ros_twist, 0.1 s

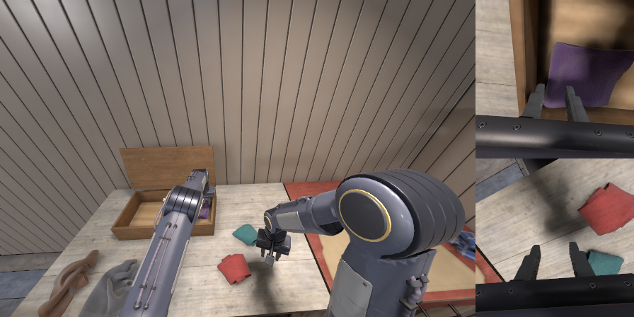R 347 -153 152, 0 0 -100, 35 94 0, 42. L 678 126 88, 15 0 -99, 0 100 0, 30. Base. Camera 62 -7 795, 83 -6 -56, -8 -100 0

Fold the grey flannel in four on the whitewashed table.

right_twist: {linear: {x: 0.000, y: 0.000, z: 0.000}, angular: {x: 0.00, y: 0.00, z: 0.00}}
right_gripper: {position: 0.042}
left_twist: {linear: {x: -0.033, y: 0.070, z: 0.125}, angular: {x: -0.02, y: -0.02, z: -0.01}}
left_gripper: {position: 0.035}
cmd_vel: {linear: {x: 0.000, y: 0.000}, angular: {z: 0.00}}
